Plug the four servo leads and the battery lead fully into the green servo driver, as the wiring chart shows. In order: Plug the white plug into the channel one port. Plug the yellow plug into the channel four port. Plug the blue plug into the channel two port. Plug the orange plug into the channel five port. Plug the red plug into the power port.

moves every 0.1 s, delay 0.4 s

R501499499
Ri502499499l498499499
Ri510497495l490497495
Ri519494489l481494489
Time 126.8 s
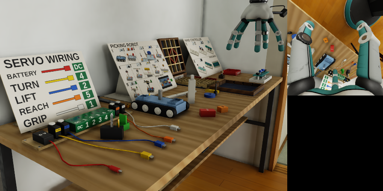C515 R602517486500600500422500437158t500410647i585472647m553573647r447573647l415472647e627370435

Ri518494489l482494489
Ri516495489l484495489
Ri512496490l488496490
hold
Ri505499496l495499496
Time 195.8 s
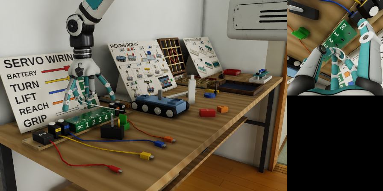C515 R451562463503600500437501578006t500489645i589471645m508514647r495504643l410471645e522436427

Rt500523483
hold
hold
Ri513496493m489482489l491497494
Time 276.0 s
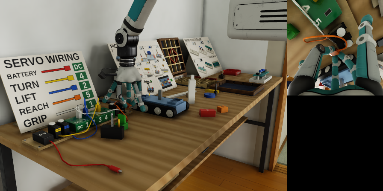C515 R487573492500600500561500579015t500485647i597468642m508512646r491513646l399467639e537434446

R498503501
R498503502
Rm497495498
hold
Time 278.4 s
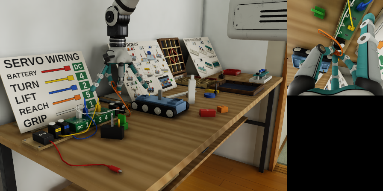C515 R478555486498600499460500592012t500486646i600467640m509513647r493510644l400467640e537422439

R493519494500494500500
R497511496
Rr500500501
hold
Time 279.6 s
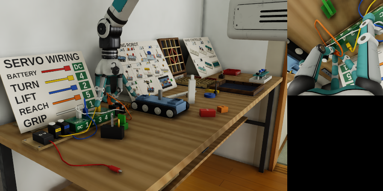C515 R471565481498600497419500558012t500486646i600467640m509513647r492510645l400467640e532432439

R504499503
R505497504
R505497504
R504497504m497494496r501499499
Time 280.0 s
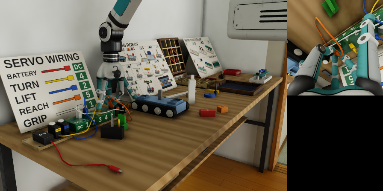C515 R472568483498600497419500558012t500486646i600467640m509513647r492510645l400467640e531434441

R504498504
R505499505
R505500505
R505500504
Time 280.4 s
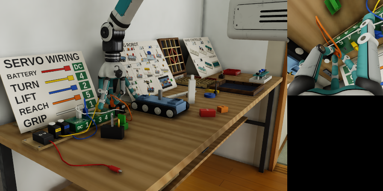C515 R473568485498600497419500558012t500486646i600467640m509513647r492510645l400467640e532434441

R504500503
hold
hold
hold
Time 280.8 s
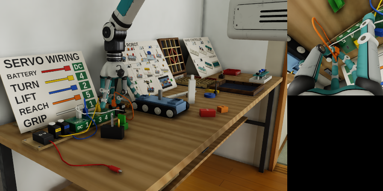C515 R475568486498600497419500558011t500486646i600467640m508513646r493509645l400467640e533434442

R500497498t500511494i503499497m494490495r504495496l497499498
R499494497t500519488m489484489r509489491
R499488497501501500500t500525482i502499498m486479484r512485487l498500499
R499482498t500522485i501500499m487481486r509488490l501501501
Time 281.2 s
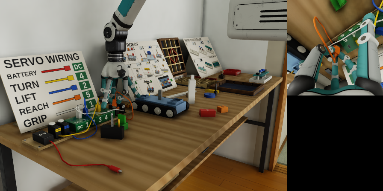C515 R475568487498600497419500558012t500486646i600467640m508513646r493509645l400467640e533434443

R497475498500503500500t500516490i501500499m490484490r506493495l502501502
R494473496500506499500r506493495
R487475494502513498500
R482483492503518497500m490483489r507493494l501500501
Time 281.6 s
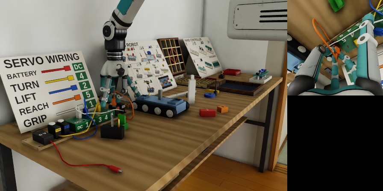C515 R475566486498600498419500559008t500489645i599468641m508513646r494507643l398467638e533432442

R483501493502517497500t500516489m489482488r508492493
R488517495501513497500t500519487m488480486r509491491
R494520497500508498500t500521485m487478484r511489490
R498516498m487479485r510490491
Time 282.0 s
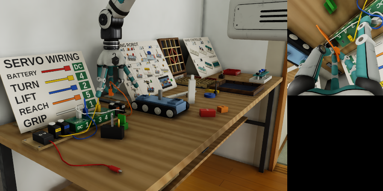C515 R471556485499600499426500567008t500489645i595469643m508514647r494506643l400468640e534426439

R500513499501501501500t500515490i504499497m490483489r507494494
R502513499
R502508500t500518488m489481487r508492493
R502504500t500520486m487479485r509490491
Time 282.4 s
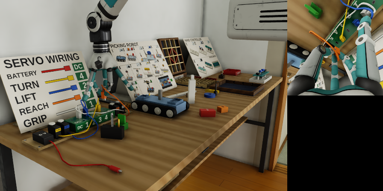C515 R466559483504600501440502580007t500489645i595469643m508514647r494506643l402468641e529434437

Rt500523483m486478483r511488489
hold
Ri505497496l495498496
Rt500522484m489481487
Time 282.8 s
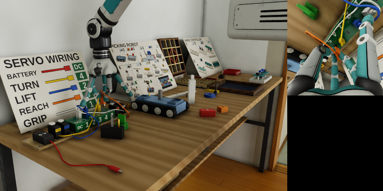C515 R465565483503600501441501581008t500489645i599469641m508514647r494506643l402468641e528437438

Ri505497496l494498496
Ri505498496
Ri505498496m488480486r511489490l494498496
Ri505498496l495499496
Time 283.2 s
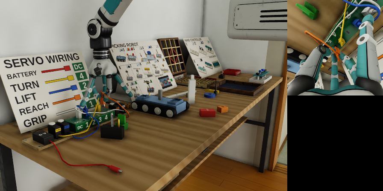C515 R465565483502600500442501581007t500490644i599469641m507514647r494505642l402468641e528437438

Ri505498496m490482488l495499496
Ri505498496r511490490l495498495
hold
hold
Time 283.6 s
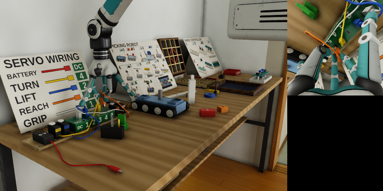C515 R465565483503600501442501581007t500490644i603467638m508515647r494505642l397466638e528437438

Ri505498495l495499495
hold
Ri505498495
Ri505498495
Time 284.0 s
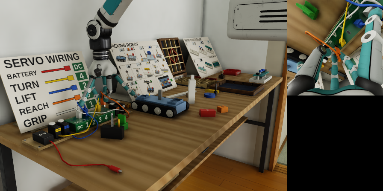C515 R465566483503600501441501581007t500491644i608465634m508515647r494505643l394465635e528437437

hold
Ri505499495
Ri505499495
hold
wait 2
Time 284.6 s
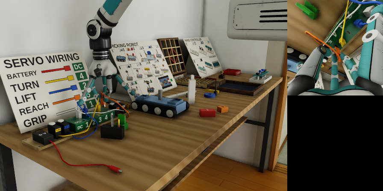C515 R465565483503600501441501581007t500491644i611464631m508515647r494505643l394466635e528437437

R502499500500499502500
R503500500501498504500
R503500499502498505500
R503500499502498506500
R503500499502498506500
R504501499502497505500
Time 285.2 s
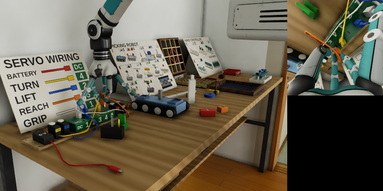C515 R465566483502600502440500580007t500491644i614463628m508515647r494505643l393466635e528437438

R503500499502497505500
R503500499502498504500
R502501500501499503500
R501502500
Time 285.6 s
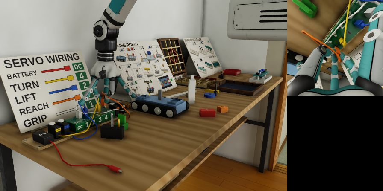C515 R466566483495600504439493579007t500491644i614463628m508516647r494505643l393466635e530433438

R501503500
R501503500
R502503500
R502504499
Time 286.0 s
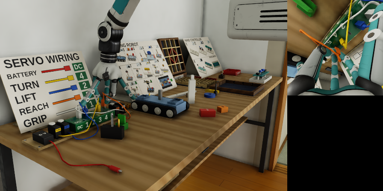C515 R466567482489599507437488576007t500491644i614463628m508516647r494505643l393466635e531430438

hold
hold
hold
R503505498502500501500
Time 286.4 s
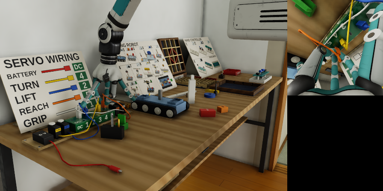C515 R466568483488599507437487576007t500492644i614463628m508516647r494505643l393466635e531432438

R503507497504500502500
R504509496505500503500
R504509496504500503500
R504508497
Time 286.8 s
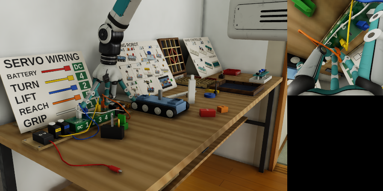C515 R466569483488599507437487576007t500492643i614463628m508516648r494505642l393466635e530432438

hold
hold
R503506497502500500500
R503507497504500500500
